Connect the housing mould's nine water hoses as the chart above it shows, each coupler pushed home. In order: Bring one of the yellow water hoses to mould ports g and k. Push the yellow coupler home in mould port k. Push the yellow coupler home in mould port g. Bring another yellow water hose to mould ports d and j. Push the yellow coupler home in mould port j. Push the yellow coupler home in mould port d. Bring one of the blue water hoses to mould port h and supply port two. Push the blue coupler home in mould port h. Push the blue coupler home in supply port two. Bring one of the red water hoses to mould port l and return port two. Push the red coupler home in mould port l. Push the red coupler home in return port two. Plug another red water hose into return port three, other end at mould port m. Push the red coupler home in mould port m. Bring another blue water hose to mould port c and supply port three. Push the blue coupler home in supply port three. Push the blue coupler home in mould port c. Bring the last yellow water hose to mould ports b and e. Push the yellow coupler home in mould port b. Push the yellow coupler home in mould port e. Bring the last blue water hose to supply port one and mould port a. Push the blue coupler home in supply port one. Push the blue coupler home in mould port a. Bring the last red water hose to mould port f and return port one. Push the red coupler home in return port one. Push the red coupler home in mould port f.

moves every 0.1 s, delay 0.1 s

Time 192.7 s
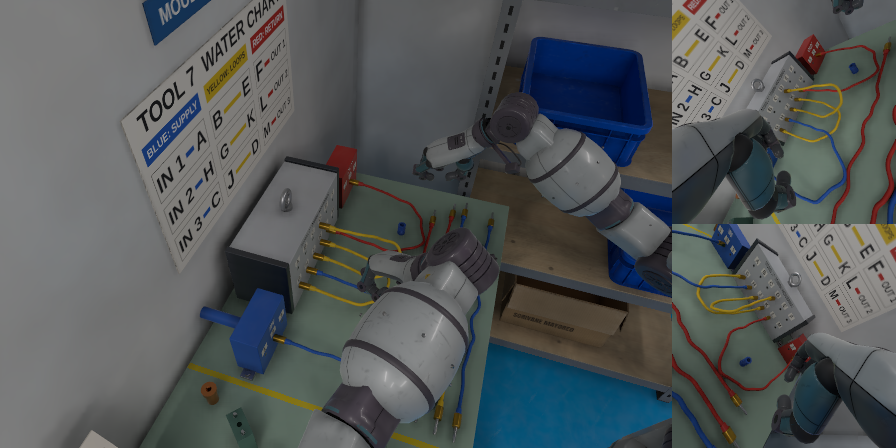C547 R565703477502595532400499507012t524535633i526581635m509554593e674699408 L522702381479596483564501423012t524465633i526419636m509446593e490655273

R511501496499507499500 L501501485500499499500
hold
L500500500
hold
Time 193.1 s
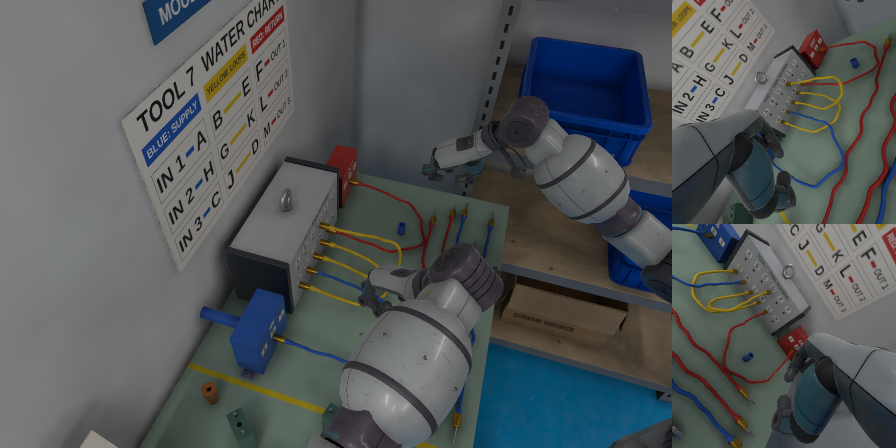C547 R569703475505595531401500516012t524535633i526581635m509554593e676701403 L523702375480597484565501424012t524465633i526419636m509446593e490655265

hold
hold
hold
R500501500e509495506
R501502501e514492509
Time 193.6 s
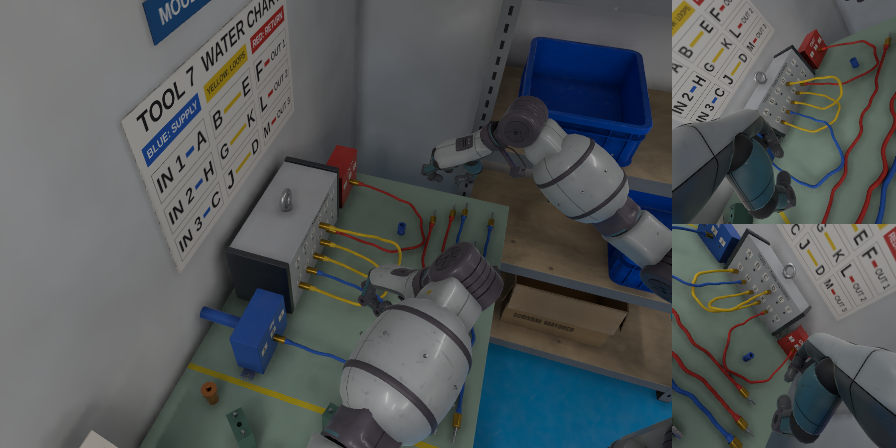C547 R569703476505595531401500516012t524535633i526581635m509554593e676701403 L523702375480597483565500424012t524465633i526419636m509446593e490655266

R501502501e512493508
Re506497503
R500501500500500501500
hold
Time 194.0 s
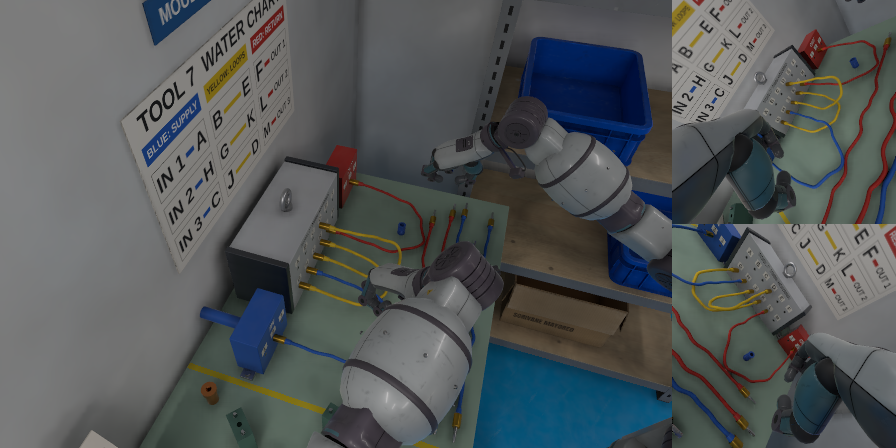C547 R569704476505595531401500516012t524535633i526581635m509554593e680698406 L523702376480597483565500424012t524465633i526419636m509446593e490655266

R500500500
hold
hold
R499499500
R499495501
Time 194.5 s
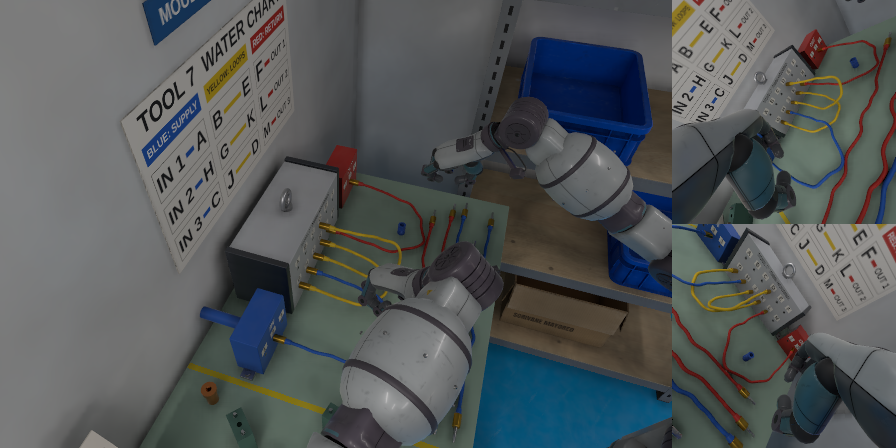C547 R569704476504595531401499516012t524535633i526581635m509554593e680698406 L523702376480597483565500424012t524465633i526419636m509446593e490655266

R499494501
hold
hold
hold
B501498506
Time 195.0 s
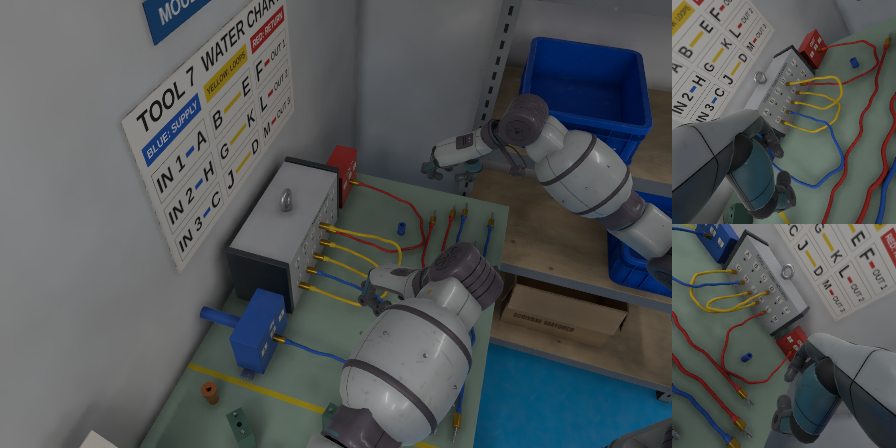C547 R569702476504595531401499516012t524535633i526581635m509554593e680698407 L523702375480597483565500424012t524465633i526419636m509446593e490655266

B503492521
B505486539
B506482549
B506483547
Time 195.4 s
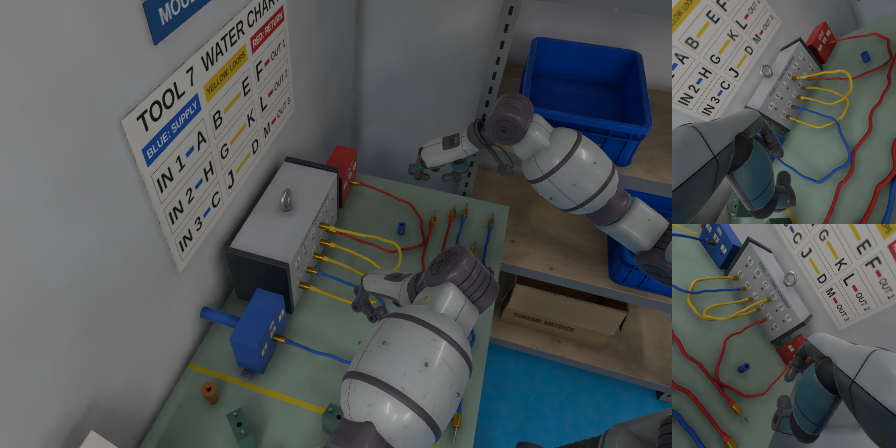C547 R558702475502595531400499509012t524535633i526581635m509554593e675698413 L519702372481597482570500429012t524465633i526419636m509446593e493655262

B504488532
hold
hold
R500498497
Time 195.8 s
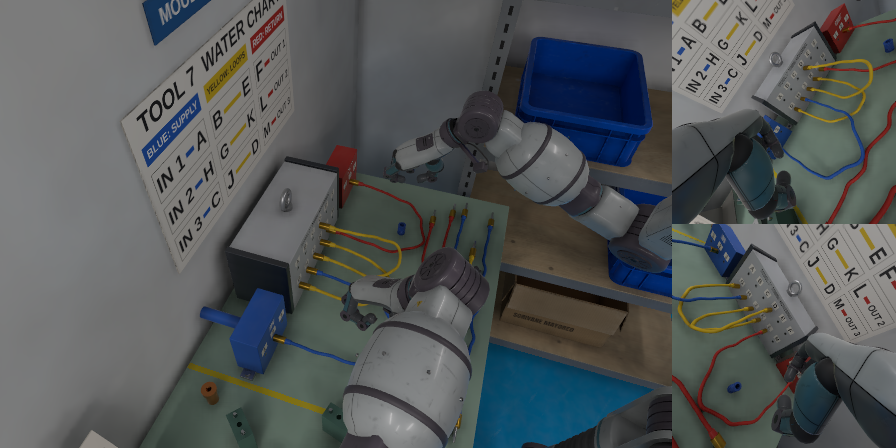C547 R546702475500595531400500501012t524535633i526581635m509554593e666698423 L515702369483597480576500435012t524465633i526419636m509446593e499655255

hold
hold
hold
hold
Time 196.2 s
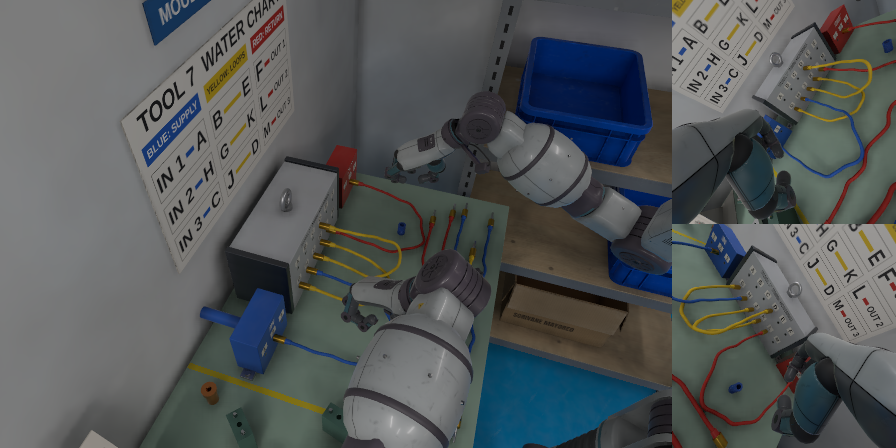C547 R546702474500595531400499501012t524535633i526581635m509554593e666698422 L515702368483597481575500434012t524465633i526419636m509446593e499655255

hold
R504500501500502501500 L500502493500499501500
R509506503499505501500 L500508486500498501500
R516514505499508500500 L501517476500497500500
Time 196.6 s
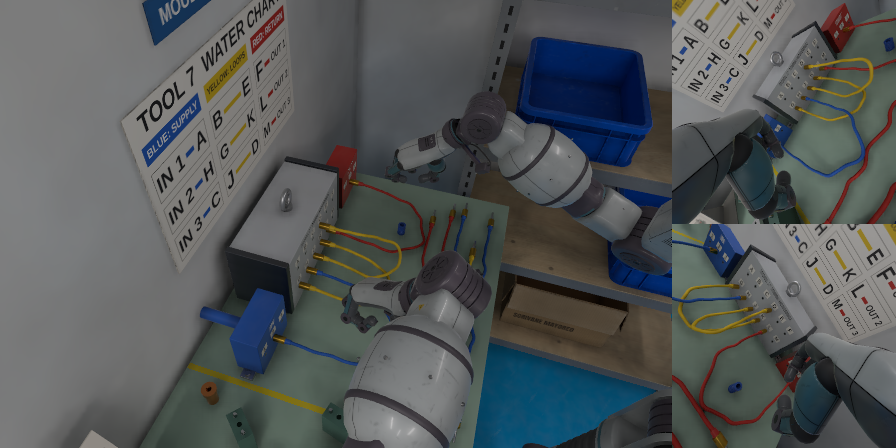C547 R547702475500595531400499503012t524535633i526581635m509554593e666698422 L515702367482596480576501435012t524465633i526419636m509446593e499655254

R520520506499510500500 L501524469500496500500
R524524506498512500500 L502528463500496500500e511506464
R525526506498513500500 L503529462500495500500e512504464
R524525506498512500500 L503528465500496500500e512504466
